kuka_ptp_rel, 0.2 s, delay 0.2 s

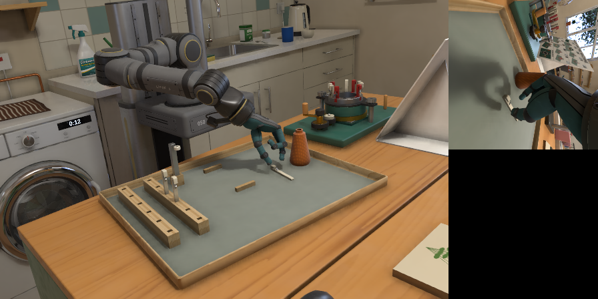R joints 85 89 83 106 -66 44 -77, 511 -94 899, 43 -10 -90, 24 97 0, 12, tips 12 22 105, 13 57 105, 5 37 62. Torso joints 587. Base. Camera 1102 -728 1264, -72 59 -36, 66 75 -9

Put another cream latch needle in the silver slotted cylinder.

PTP_REL {A1 1.40, A2 -0.36, A3 -2.10, A4 2.21, A5 -3.05, A6 -4.09, A7 0.62}
GRIP(12.7)
